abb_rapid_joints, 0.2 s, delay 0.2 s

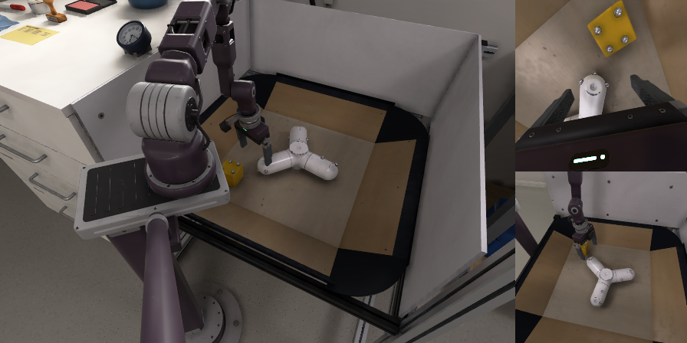R joints -64 71 -4 116 6 -14 31, 341 276 109, 14 7 -99, -44 90 0, 110. Camera 134 -385 785, 21 63 -74, 95 -31 0
MoveAbsJ [-64.0,71.3,-3.8,115.5,6.4,-13.8,30.9], vmax, fine, tool0;
g_MoveTo 109.8;

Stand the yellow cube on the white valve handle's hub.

MoveAbsJ [-64.2,71.0,8.3,120.2,31.7,-21.3,-6.7], vmax, fine, tool0;
